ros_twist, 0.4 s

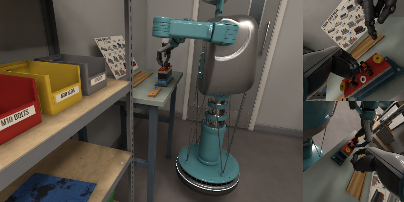R 379 -186 1013, -1 -12 -99, 16 98 -12, 0, tips 32 78 95, 29 110 121, 6 40 64. L 379 -15 972, 1 0 -100, -99 16 -1, 3, tips 16 -36 124, 24 -54 125, 6 -55 126. Base. Camera 297 1230 1210, 11 -92 -37, -99 -13 3

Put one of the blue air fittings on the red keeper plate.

right_twist: {linear: {x: 0.000, y: 0.000, z: 0.000}, angular: {x: 0.00, y: 0.00, z: 0.00}}
right_gripper: {position: 0.000}
right_thumb: {thumb_x: 0.000, thumb_y: 0.000, thumb_z: 0.000}
right_index: {index_x: 0.000, index_y: 0.000, index_z: 0.000}
right_middle: {middle_x: 0.000, middle_y: 0.000, middle_z: 0.000}
left_twist: {linear: {x: -0.001, y: -0.001, z: -0.008}, angular: {x: 0.00, y: 0.00, z: 0.00}}
left_gripper: {position: 0.000}
left_thumb: {thumb_x: 0.000, thumb_y: 0.000, thumb_z: 0.000}
left_index: {index_x: 0.000, index_y: 0.000, index_z: 0.000}
left_middle: {middle_x: 0.000, middle_y: 0.000, middle_z: 0.000}
cmd_vel: {linear: {x: 0.000, y: 0.000}, angular: {z: 0.000}}
